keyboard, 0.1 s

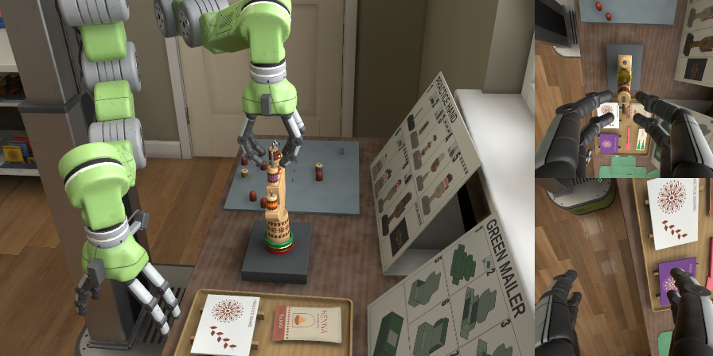R -250 636 639, 0 100 1, 94 1 -33, 126, tips 18 -74 147, 18 74 147, -18 74 147, -18 -74 147. L -15 506 886, 0 100 0, 99 0 -14, 30, tips 18 23 146, 18 -23 146, -18 -22 146, -18 22 146. Base. Camera 771, -2 53 85, 100 5 0

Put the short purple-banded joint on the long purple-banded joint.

L> r1
